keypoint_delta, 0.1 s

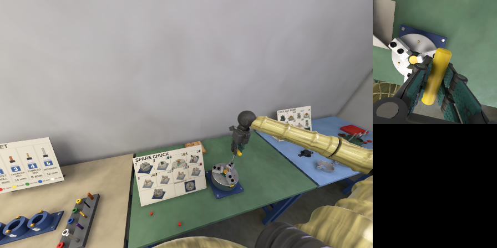R 311 575 549, -1 100 0, 97 1 24, 20. Base. Camera 834, 0 57 82, 100 0 0

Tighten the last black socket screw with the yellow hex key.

R499500500519499515480499487 B500500500
